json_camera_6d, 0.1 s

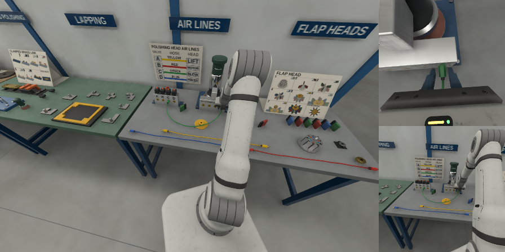R 238 -134 935, 9 24 97, 98 14 -13, 31. Base. Head -15 48. Camera 665, 0 -67 -74
{"arm": {"position": [0.238, -0.134, 0.935], "rotation": [0.162, -0.961, 0.222, 0.983, 0.137, -0.126], "gripper": 0.031}, "base": [0.000, 0.000, 0.000], "head": [-0.257, 0.837]}

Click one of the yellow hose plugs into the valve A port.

{"arm": {"position": [0.238, -0.134, 0.935], "rotation": [0.161, -0.962, 0.222, 0.983, 0.136, -0.125], "gripper": 0.034}, "base": [0.000, 0.000, 0.000], "head": [-0.257, 0.837]}
